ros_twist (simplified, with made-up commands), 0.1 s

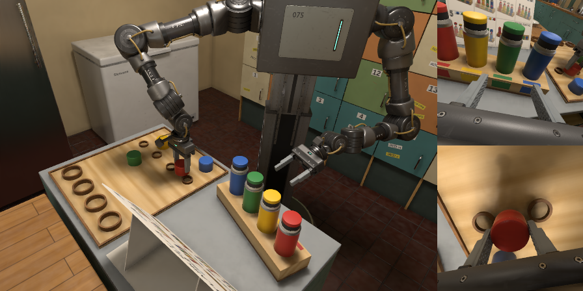R 284 -433 811, 0 0 -100, -66 -75 0, 59. L 390 -49 901, 51 -77 -37, -83 -56 0, 75. Base. Camera 1185 -211 1550, -82 -7 -57, -11 99 3

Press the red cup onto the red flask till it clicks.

right_twist: {linear: {x: -0.001, y: 0.002, z: 0.116}, angular: {x: 0.00, y: 0.00, z: 0.00}}
right_gripper: {position: 0.049}
left_twist: {linear: {x: 0.000, y: 0.000, z: 0.000}, angular: {x: 0.00, y: 0.00, z: 0.00}}
left_gripper: {position: 0.075}
cmd_vel: {linear: {x: 0.000, y: 0.000}, angular: {z: 0.00}}
